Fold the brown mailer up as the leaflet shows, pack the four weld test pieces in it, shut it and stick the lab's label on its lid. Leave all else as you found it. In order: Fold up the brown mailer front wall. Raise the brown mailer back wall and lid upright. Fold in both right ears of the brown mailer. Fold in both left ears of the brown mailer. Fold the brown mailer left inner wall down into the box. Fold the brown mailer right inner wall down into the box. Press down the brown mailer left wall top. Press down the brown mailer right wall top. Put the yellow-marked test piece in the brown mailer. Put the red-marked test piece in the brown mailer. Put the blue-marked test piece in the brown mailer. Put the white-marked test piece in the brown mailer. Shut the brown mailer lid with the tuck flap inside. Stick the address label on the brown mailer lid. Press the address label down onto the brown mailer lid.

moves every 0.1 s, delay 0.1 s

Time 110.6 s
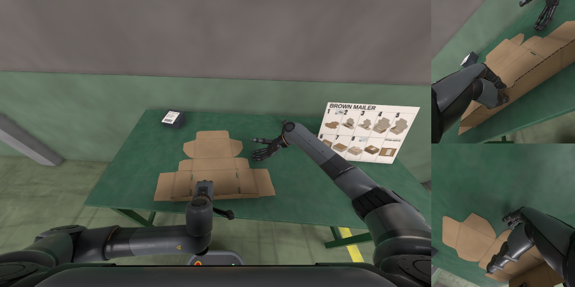C549 R551649370403520514520598496096t517487622i529606623m506607625r482607621e602594275 L493653306500600509503509400000t517461624i524447625m506446624r487447621e404608262 E500549

Le497475538
Le500473536
Le502472535
L500499501e504474531
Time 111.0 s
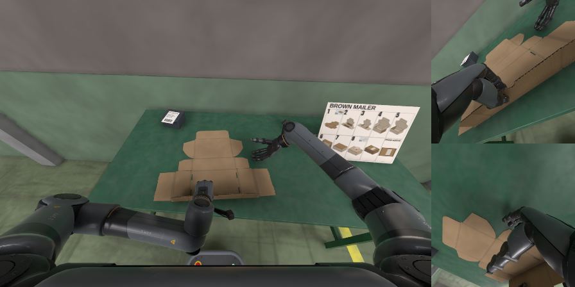C549 R552649370403520514520598496096t517487622i529606623m506607625r482607621e602594275 L493653306500600509503509400000t517461624i524447625m506446624r487447621e404596278 E500549

L500495503497500500500
L500489506494500500500
L500483507493500500500e498489507
L500479507492500500500
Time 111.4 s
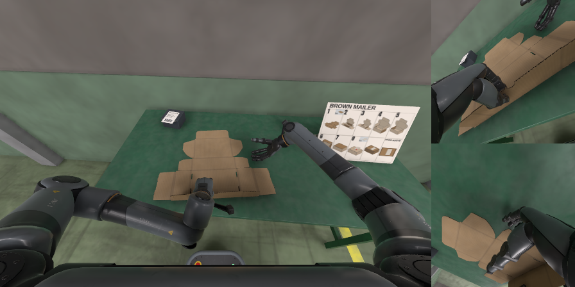C549 R551649370403520514520598496096t517487622i529606623m506607625r482607621e602594275 L493649308500600503503503400000t517461624i524447625m506446624r487447621e403590284 E500549

L500480506493500500500
L500482504495500500500
L500483503496500500500
L500482503496500500500
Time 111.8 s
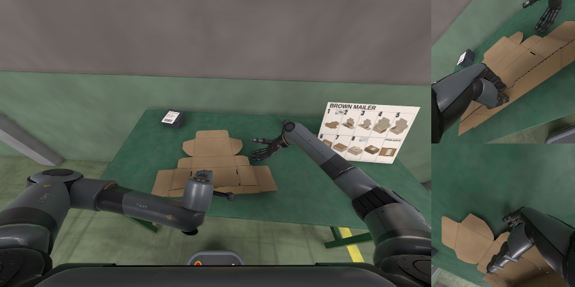C549 R551649370403520514520598496096t517487622i529606623m506607625r482607621e602594275 L493641310501600494503494400000t517461624i524447625m506446624r487447621e402586285 E500549

L500482503496500500500
L500483503496500500500e500490506
L500483504497500500500
L500483504497500501500
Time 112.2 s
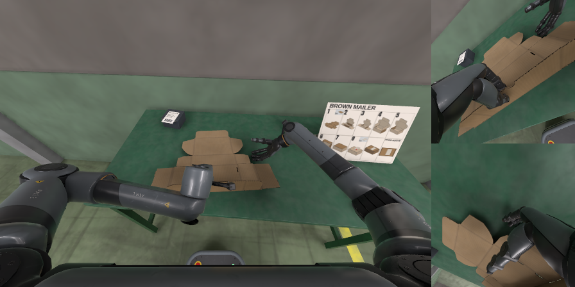C549 R551649370403520514520598496096t517487622i529606623m506607625r482607621e602594275 L493633311501599488502488401000t517461624i524447625m506446624r487447621e402583287 E500549

L499484503497500501500
L500484502497500500500
L500483502497500500500t504478491m500503499
L500483502497500500500e500489505
